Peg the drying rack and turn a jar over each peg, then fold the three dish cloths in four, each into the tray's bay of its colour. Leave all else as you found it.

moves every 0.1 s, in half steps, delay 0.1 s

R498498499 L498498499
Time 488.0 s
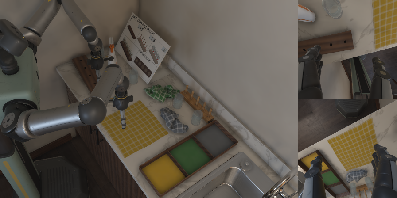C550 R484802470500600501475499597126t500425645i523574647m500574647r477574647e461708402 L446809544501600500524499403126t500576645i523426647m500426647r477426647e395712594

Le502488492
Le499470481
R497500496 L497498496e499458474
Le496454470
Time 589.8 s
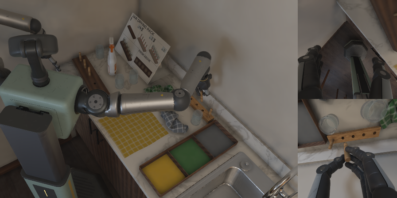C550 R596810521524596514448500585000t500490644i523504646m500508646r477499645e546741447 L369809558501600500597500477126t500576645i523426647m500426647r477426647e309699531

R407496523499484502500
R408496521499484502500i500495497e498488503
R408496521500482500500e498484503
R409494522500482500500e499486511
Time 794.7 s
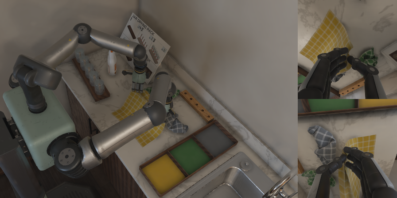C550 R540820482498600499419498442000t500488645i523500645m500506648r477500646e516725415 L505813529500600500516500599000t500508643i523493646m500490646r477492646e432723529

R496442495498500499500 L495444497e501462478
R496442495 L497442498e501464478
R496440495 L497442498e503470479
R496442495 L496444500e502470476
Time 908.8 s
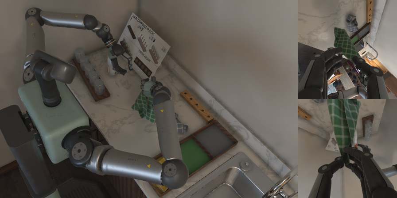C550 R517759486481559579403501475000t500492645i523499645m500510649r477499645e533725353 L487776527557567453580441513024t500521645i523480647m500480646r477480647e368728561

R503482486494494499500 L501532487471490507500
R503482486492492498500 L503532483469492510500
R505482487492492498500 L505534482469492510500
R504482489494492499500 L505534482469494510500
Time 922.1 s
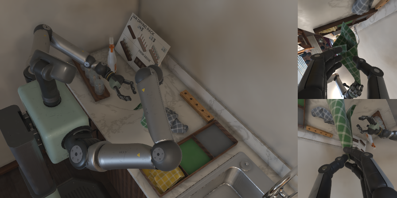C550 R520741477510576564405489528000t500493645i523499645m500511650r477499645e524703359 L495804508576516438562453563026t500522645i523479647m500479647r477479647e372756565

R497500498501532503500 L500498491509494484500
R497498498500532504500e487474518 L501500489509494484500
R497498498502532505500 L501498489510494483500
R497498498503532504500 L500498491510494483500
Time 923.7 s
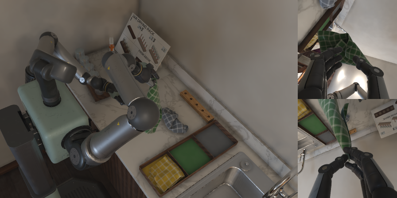C550 R519741477551577539466477591000t500493645i523499645m500511650r477499645e505679379 L497804502588492453520417552026t500522645i523479647m500479647r477479647e377767565

R497498496502518501500 L501498494505496491500
R499498497502512501500 L501498494503498495500
hold
hold
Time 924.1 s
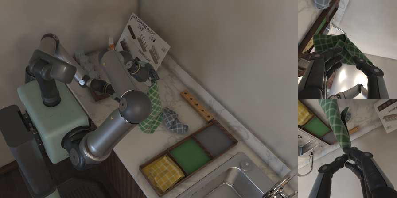C550 R519741477555577533477476594000t500493645i523499645m500511650r477499645e499676383 L498803501589489455514414549026t500522645i523479647m500479647r477479647e379769564

hold
hold
hold
R497498496
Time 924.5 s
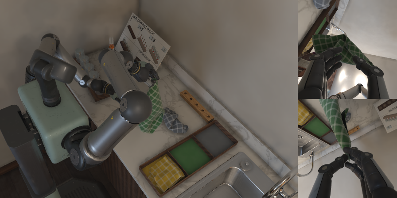C550 R519741477555577533477476594000t500493645i523499645m500511650r477499645e499676383 L498803501589489455514414549026t500522645i523479647m500479647r477479647e379769564

hold
hold
hold
hold
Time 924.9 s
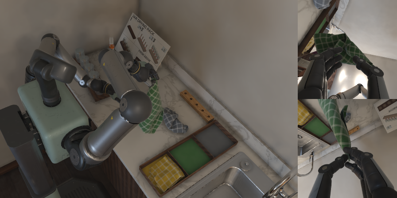C550 R519741477555577533477476594000t500493645i523499645m500511650r477499645e499676383 L498803501589489455514414549026t500522645i523479647m500479647r477479647e379769564

hold
hold
hold
hold
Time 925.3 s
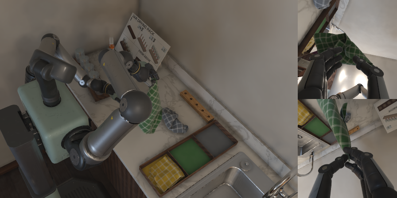C550 R519741477555577533477476594000t500493645i523499645m500511650r477499645e499676383 L498803501589489455514414549026t500522645i523479647m500479647r477479647e379769564

hold
hold
hold
hold
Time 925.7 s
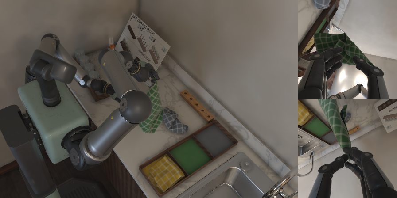C550 R519741477555577533477476594000t500493645i523499645m500511650r477499645e499676383 L498803501589489455514414549026t500522645i523479647m500479647r477479647e379769564

hold
hold
hold
hold
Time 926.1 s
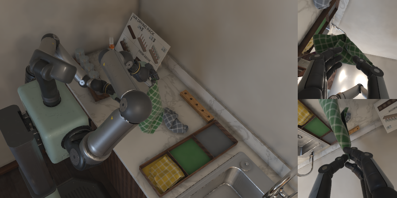C550 R519741477555577533477476594000t500493645i523499645m500511650r477499645e499676383 L498803501589489455514414549026t500522645i523479647m500479647r477479647e379769564

hold
hold
hold
hold
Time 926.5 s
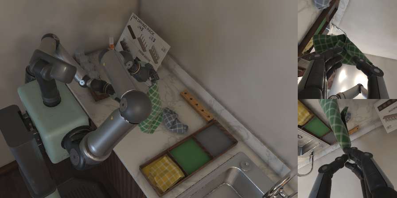C550 R519741477555577533477476594000t500493645i523499645m500511650r477499645e499676383 L498803501589489455514414549026t500522645i523479647m500479647r477479647e379769564

hold
hold
hold
hold
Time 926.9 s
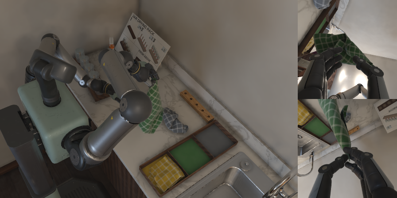C550 R519741477555577533477476594000t500493645i523499645m500511650r477499645e499676383 L498803501589489455514414549026t500522645i523479647m500479647r477479647e379769564

hold
hold
hold
hold
hold
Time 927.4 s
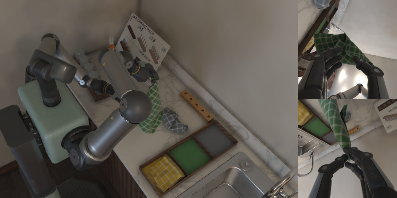C550 R519741477555577533477476594000t500493645i523499645m500511650r477499645e499676383 L498803501589489455514414549026t500522645i523479647m500479647r477479647e379769564

hold
hold
hold
hold
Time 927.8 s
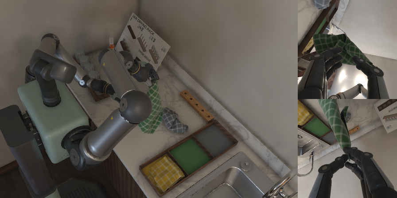C550 R519741477555577533477476594000t500493645i523499645m500511650r477499645e499676383 L498803501589489455514414549026t500522645i523479647m500479647r477479647e379769564

hold
hold
hold
hold
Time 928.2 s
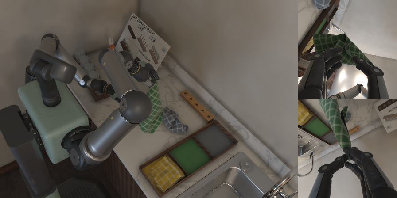C550 R519741477555577533477476594000t500493645i523499645m500511650r477499645e499676383 L498803501589489455514414549026t500522645i523479647m500479647r477479647e379769564

hold
hold
hold
hold
hold
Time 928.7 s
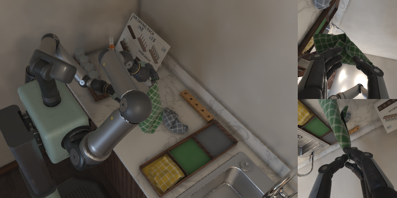C550 R519741477555577533477476594000t500493645i523499645m500511650r477499645e499676383 L498803501589489455514414549026t500522645i523479647m500479647r477479647e379769564

hold
hold
hold
hold
hold
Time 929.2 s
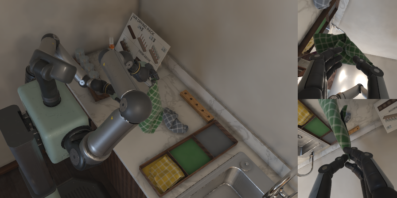C550 R519741477555577533477476594000t500493645i523499645m500511650r477499645e499676383 L498803501589489455514414549026t500522645i523479647m500479647r477479647e379769564

hold
hold
hold
hold
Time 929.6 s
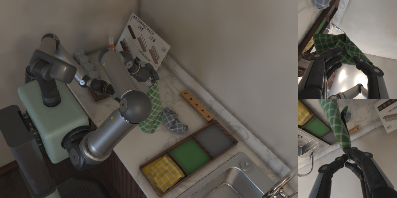C550 R519741477555577533477476594000t500493645i523499645m500511650r477499645e499676383 L498803501589489455514414549026t500522645i523479647m500479647r477479647e379769564

hold
hold
hold
hold
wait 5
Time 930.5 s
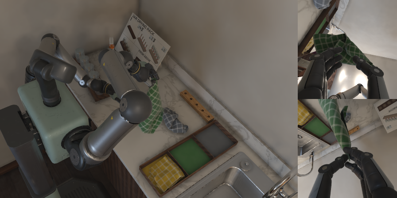C550 R519741477555577533477476594000t500493645i523499645m500511650r477499645e499676383 L498803501589489455514414549026t500522645i523479647m500479647r477479647e379769564

hold
hold
hold
hold
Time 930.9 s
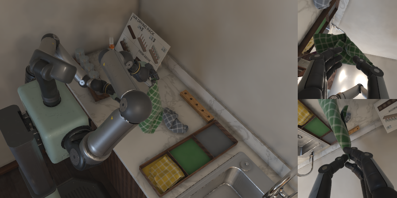C550 R519741477555577533477476594000t500493645i523499645m500511650r477499645e499676383 L498803501589489455514414549026t500522645i523479647m500479647r477479647e379769564

hold
hold
hold
hold
hold
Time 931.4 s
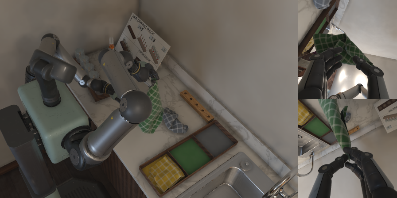C550 R519741477555577533477476594000t500493645i523499645m500511650r477499645e499676383 L498803501589489455514414549026t500522645i523479647m500479647r477479647e379769564

hold
hold
hold
hold
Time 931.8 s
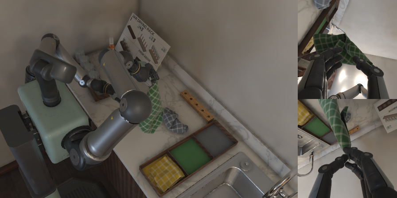C550 R519741477555577533477476594000t500493645i523499645m500511650r477499645e499676383 L498803501589489455514414549026t500522645i523479647m500479647r477479647e379769564

hold
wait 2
L506498494
L513496489
L522496485e534502501
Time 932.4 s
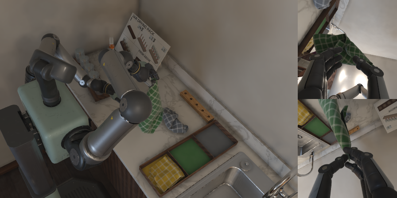C550 R519741477555577533477476594000t500493645i523499645m500511650r477499645e499676383 L499803501589489455514414549026t500522645i523479647m500479647r477479647e381770564

L529496482
L529496482
L522496485
L516496488
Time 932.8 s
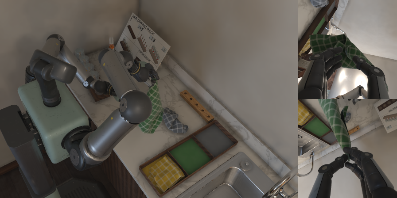C550 R519741477555577533477476594000t500493645i523499645m500511650r477499645e499676383 L505803498589489455514414549026t500522645i523479647m500479647r477479647e388770565

L509496492
L504498493
hold
L499498497
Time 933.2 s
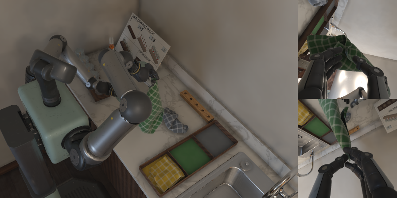C550 R519741477555577533476476594000t500493645i523499645m500511650r477499645e499676383 L507802497589489455514414549026t500522645i523479647m500479647r477479647e389771564

hold
hold
hold
hold
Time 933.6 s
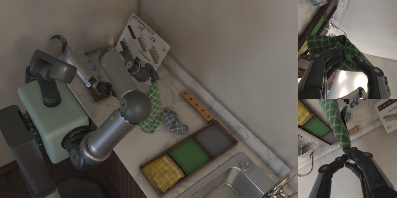C550 R519741477555577533477476594000t500493645i523499645m500511650r477499645e499676383 L507802497589489455514414549026t500522645i523479647m500479647r477479647e389771564

hold
hold
hold
hold
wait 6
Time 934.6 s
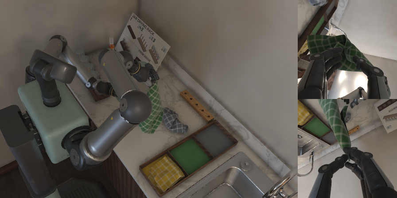C550 R519741477555577533477476594000t500493645i523499645m500511650r477499645e499676383 L507802497589489455514414549026t500522645i523479647m500479647r477479647e389771564

hold
hold
hold
hold
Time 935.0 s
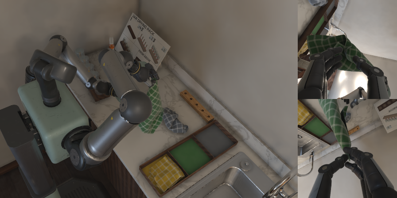C550 R519741477555577533477476594000t500493645i523499645m500511650r477499645e499676383 L507802497589489455514414549026t500522645i523479647m500479647r477479647e389771564

hold
hold
hold
hold
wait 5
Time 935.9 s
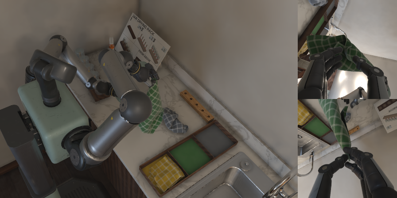C550 R519741477555577533477476594000t500493645i523499645m500511650r477499645e499676383 L507802497589489455514414549026t500522645i523479647m500479647r477479647e389771564

hold
hold
hold
hold
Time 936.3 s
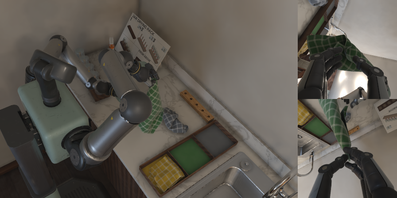C550 R519741477555577533477476594000t500493645i523499645m500511650r477499645e499676383 L507802497589489455514414549026t500522645i523479647m500479647r477479647e389771564

hold
hold
hold
hold
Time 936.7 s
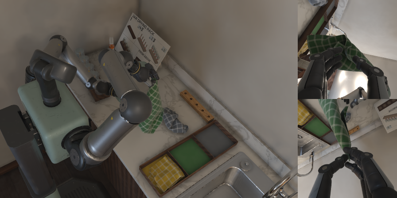C550 R519741477555577533477476594000t500493645i523499645m500511650r477499645e499676383 L507802497589489455514414549026t500522645i523479647m500479647r477479647e389771564

hold
hold
hold
hold
hold
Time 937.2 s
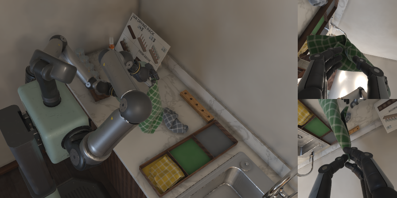C550 R519741477555577533477476594000t500493645i523499645m500511650r477499645e499676383 L507802497589489455514414549026t500522645i523479647m500479647r477479647e389771564

hold
hold
hold
hold
hold
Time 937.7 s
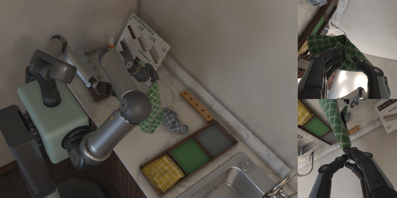C550 R519741477555577533477476594000t500493645i523499645m500511650r477499645e499676383 L507802497589489455514414549026t500522645i523479647m500479647r477479647e389771564

hold
hold
hold
hold
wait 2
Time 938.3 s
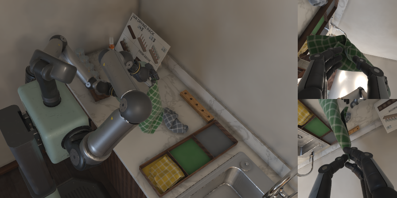C550 R519741477555577533477476594000t500493645i523499645m500511650r477499645e499676383 L507802497589489455514414549026t500522645i523479647m500479647r477479647e389771564

hold
hold
hold
hold
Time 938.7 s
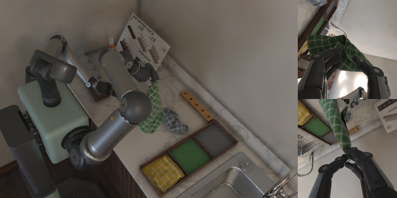C550 R519741477555577533477476594000t500493645i523499645m500511650r477499645e499676383 L507802497589489455514414549026t500522645i523479647m500479647r477479647e389771564

hold
L503498495
L508498493
L513498489
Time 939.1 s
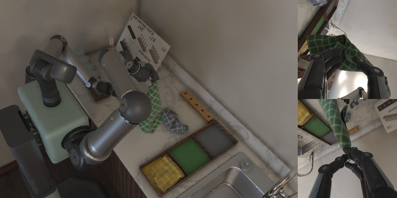C550 R519741477555577533477476594000t500493645i523499645m500511650r477499645e499676383 L507802497589489455514414549026t500522645i523479647m500479647r477479647e390771564

L516498488
L514496487
L513496489
L509498492
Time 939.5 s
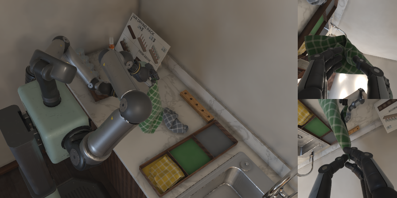C550 R519741477555577533477476594000t500493645i523499645m500511650r477499645e499676383 L511802495589489455514414549026t500522645i523479647m500479647r477479647e393772564

L506500494
hold
L499498497
hold
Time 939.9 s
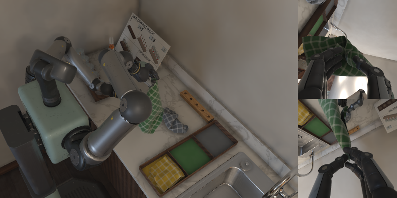C550 R519741477555577533477476594000t500493645i523499645m500511650r477499645e499676383 L512802494589489455514414549026t500522645i523479647m500479647r477479647e395772564

hold
hold
hold
hold
hold
